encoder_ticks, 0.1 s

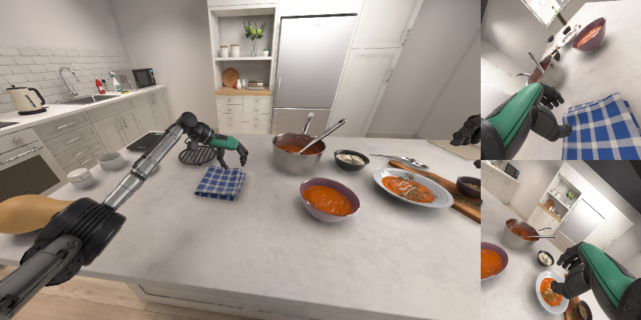R joints 116 104 -82 122 -90 54 -168, 466 -393 250, 41 8 -91, 90 14 42, 35, tips 15 22 125, 21 72 126, 4 73 125, -12 73 122, -28 74 109. L joints 68 24 -35 67 82 -77 -53, 638 98 71, 15 -18 -97, -24 95 -21, 46, tips 15 -16 124, 21 -77 125, 4 -77 125, -12 -78 122, -28 -80 109. Torso joints 240. Camera 150 11 403, 84 11 -53, 12 -99 -2
3370,3228,1121,3433,1020,2662,139,35,15,22,125,21,72,126,4,73,125,-12,73,122,-28,74,109,2825,2320,1649,2809,2977,1167,1442,46,15,-16,124,21,-77,125,4,-77,125,-12,-78,122,-28,-80,109,240

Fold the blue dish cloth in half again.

3370,3229,1121,3432,1020,2662,139,35,15,22,125,21,72,125,4,73,125,-12,73,122,-28,75,109,2792,2366,1632,2929,2863,1222,1703,46,15,-16,125,21,-77,125,4,-78,125,-12,-78,122,-28,-80,109,240
